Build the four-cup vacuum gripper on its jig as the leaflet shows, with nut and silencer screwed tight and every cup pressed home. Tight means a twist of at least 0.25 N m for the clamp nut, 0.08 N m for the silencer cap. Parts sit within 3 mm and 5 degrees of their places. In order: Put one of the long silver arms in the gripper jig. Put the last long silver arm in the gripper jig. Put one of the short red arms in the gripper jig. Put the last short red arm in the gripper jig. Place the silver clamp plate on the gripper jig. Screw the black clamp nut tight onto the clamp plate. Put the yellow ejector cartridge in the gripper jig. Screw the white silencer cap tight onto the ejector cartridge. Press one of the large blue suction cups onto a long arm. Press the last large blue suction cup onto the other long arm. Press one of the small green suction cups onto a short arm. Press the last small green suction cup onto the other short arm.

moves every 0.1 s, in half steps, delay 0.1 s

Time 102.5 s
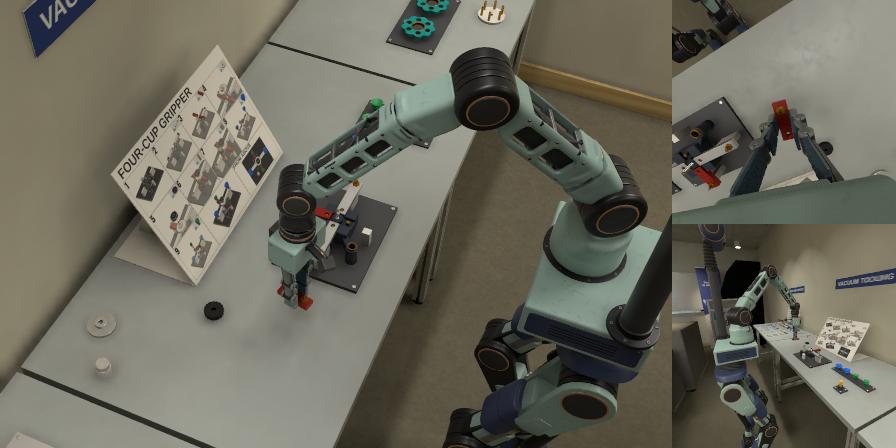C549 R495828495499600500445499417021e562699491

R553486589502490499500
R555488589500490497500
R555490589499490498500
R554490588500488500500
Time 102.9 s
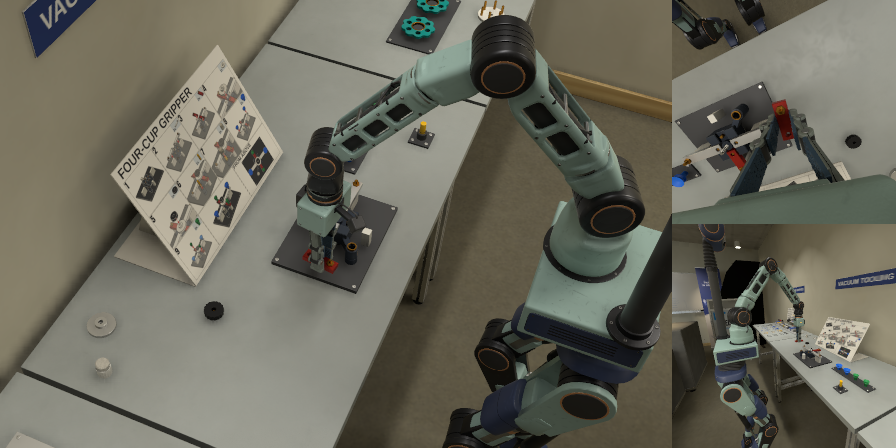C549 R507825515500600500451500413021e569693502

R554492588502488499500
R553498589502490499500
R549516582502492499500
R543530571502492499500
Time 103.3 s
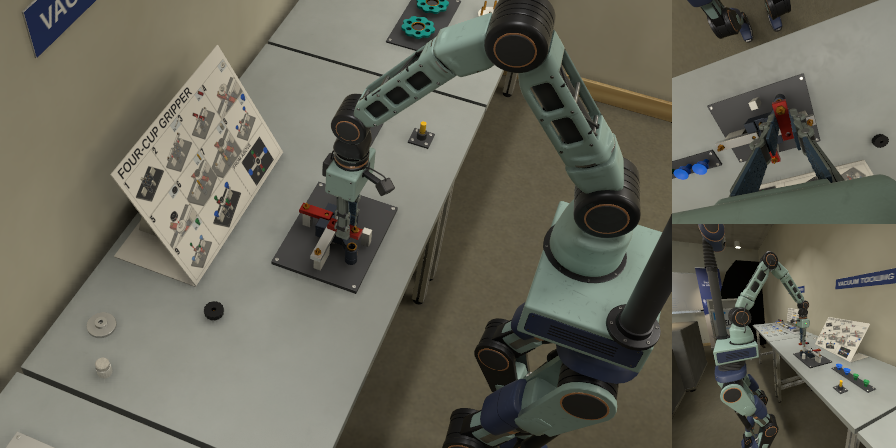C549 R519824534500600500459500409021e574691511

R526536543
R514534520500498500500
R504522505
hold
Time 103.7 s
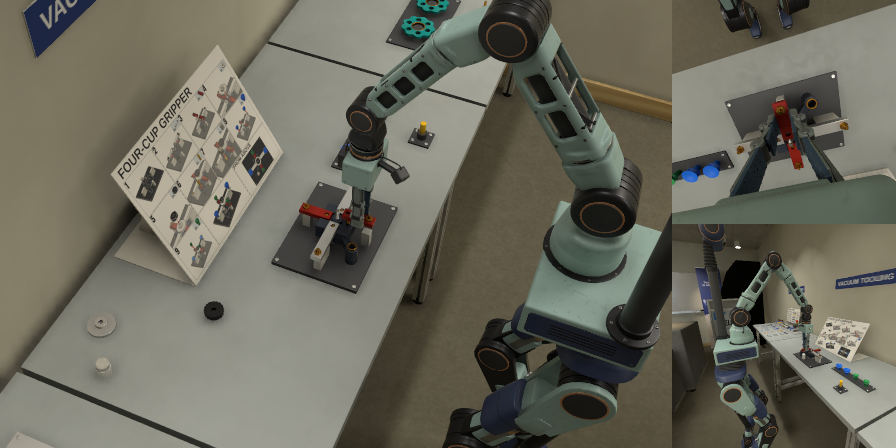C549 R524832542500600500462500408020e572693516

hold
R500498500
R500500500
R500506500
R499512498
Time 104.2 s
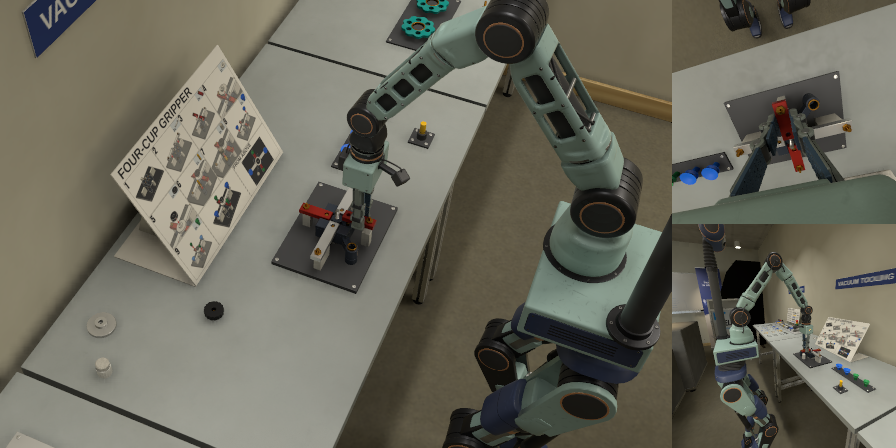C549 R524832542500600500462500408021e571694516

R499514498
R500514500
R500514500
R500516500
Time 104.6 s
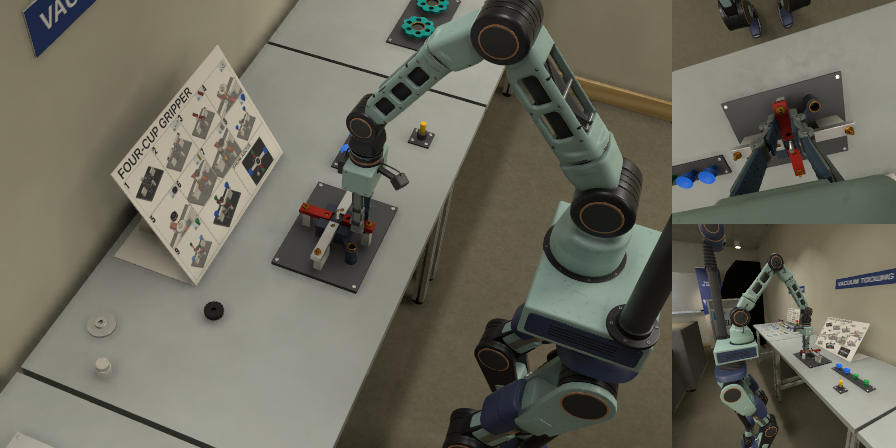C549 R524835542500600500462500408021e569695517

hold
hold
hold
R500500500500500500515
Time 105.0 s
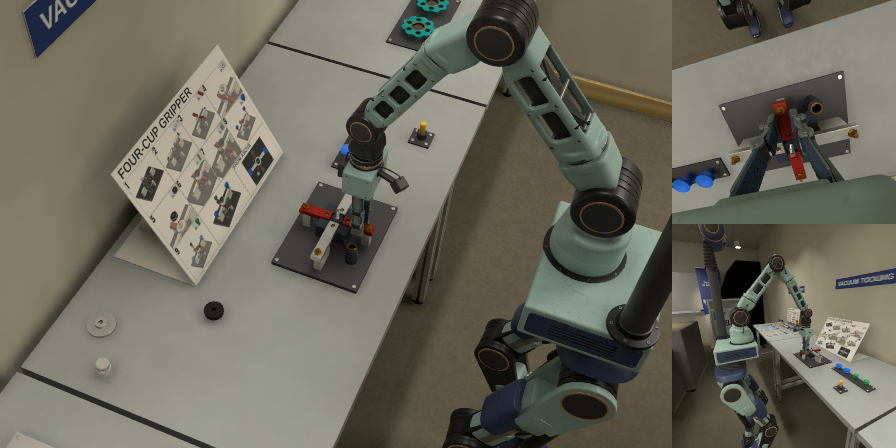C549 R524837542500600500462500408021e569696517

hold
hold
hold
hold
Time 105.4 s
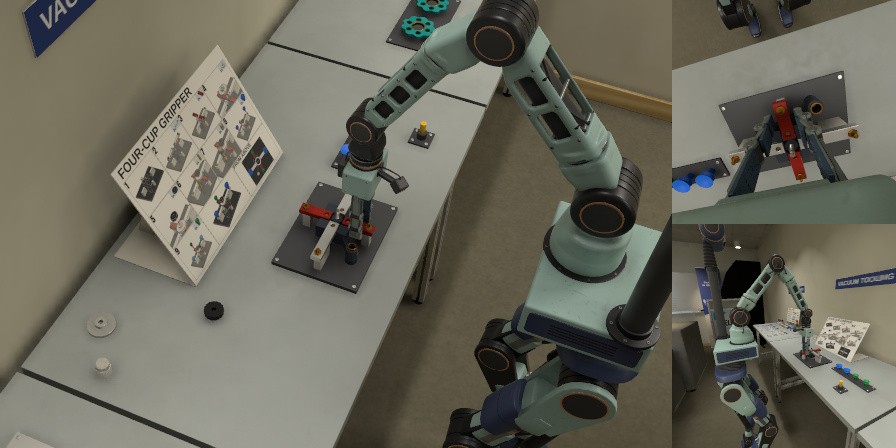C549 R524837542500600500462500408036e569696517

R500498500
R500488500
R500474500
R500452500
R500428500
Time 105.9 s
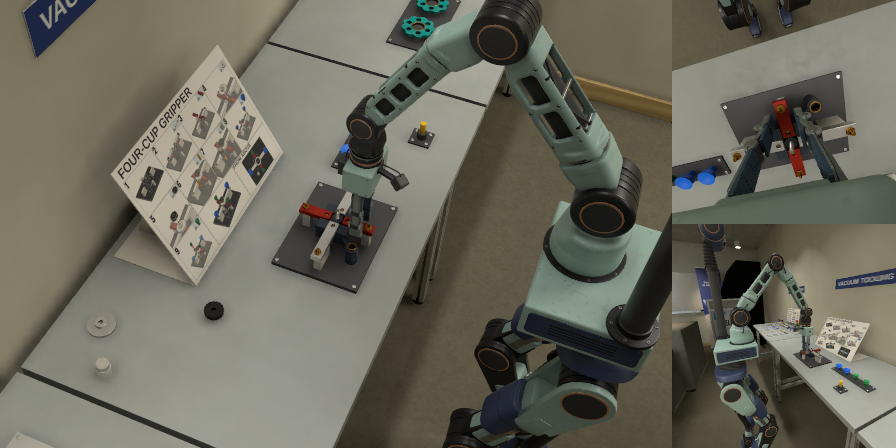C549 R524831542500600500462500408036e572693516

R500428500
R500446500
R498470501
R498488501
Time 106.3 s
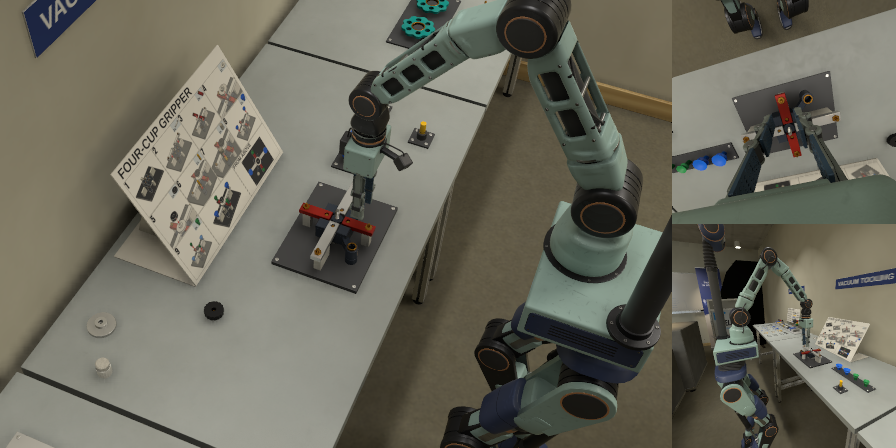C549 R524819542499600500462500408036e579688512

hold
R500500500
hold
B502501500
B506506500
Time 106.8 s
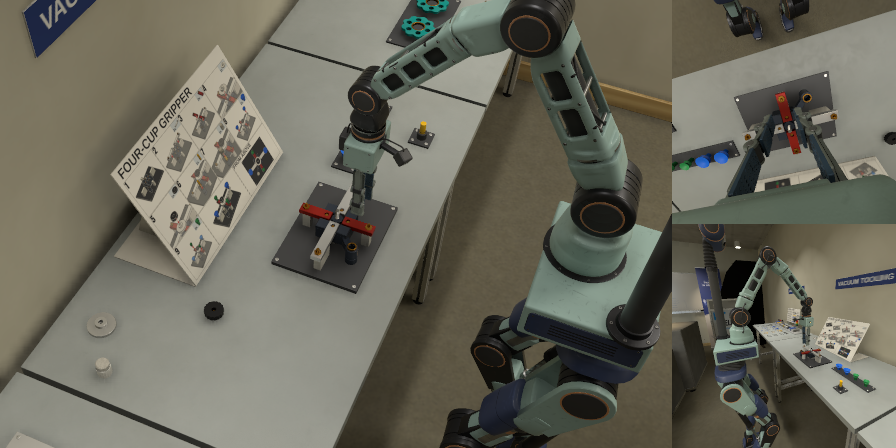C549 R524818542500600500462500408036e579687512

B513512500
B520518500
B526524500
B530528499
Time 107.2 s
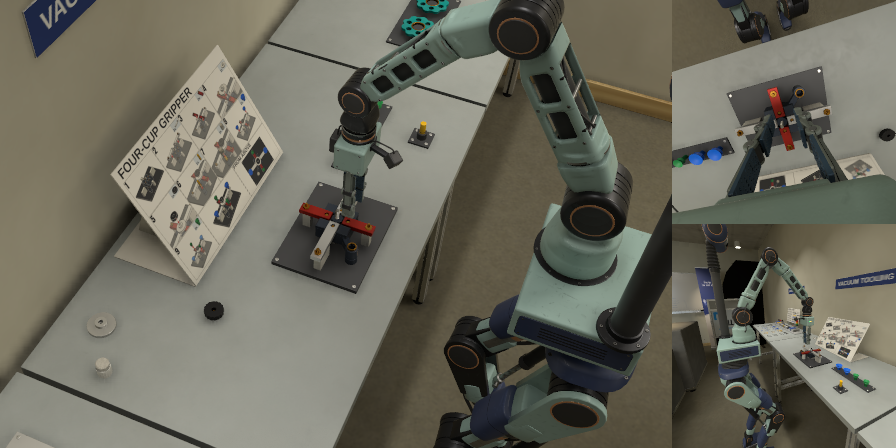C549 R514818538500600500462500408036e569687509

B533531499
B536533500
B537535500
B538535500
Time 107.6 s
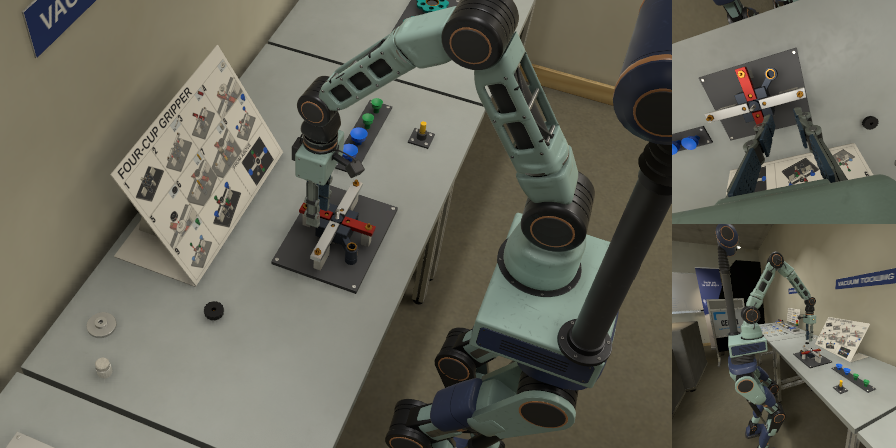C549 R497818532500600500461500408036e549687501

B536533499
B533530499
B529527500
B524523500
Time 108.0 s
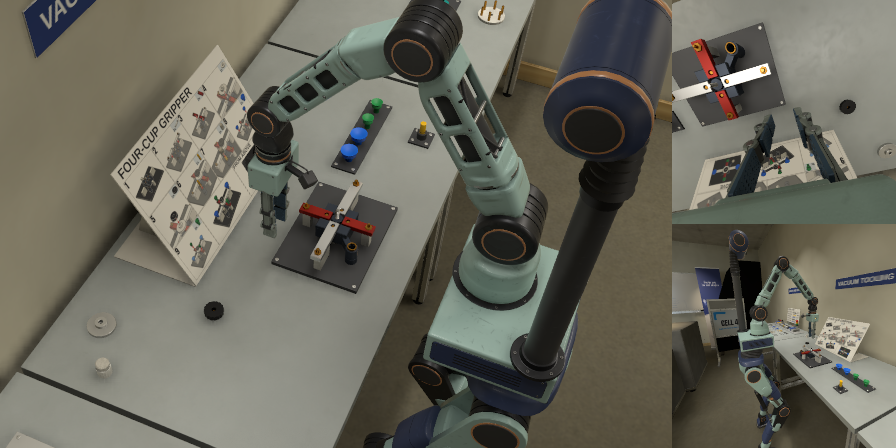C549 R477818525500600500461500408036e530687495

B518517500
B512511500
B506505500
hold
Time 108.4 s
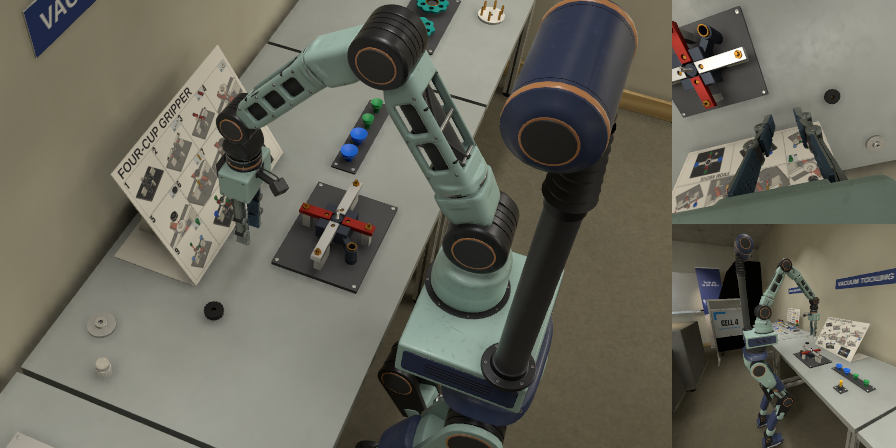C549 R468819521500600500461500408036e523687492

hold
hold
hold
R490486495500498500540
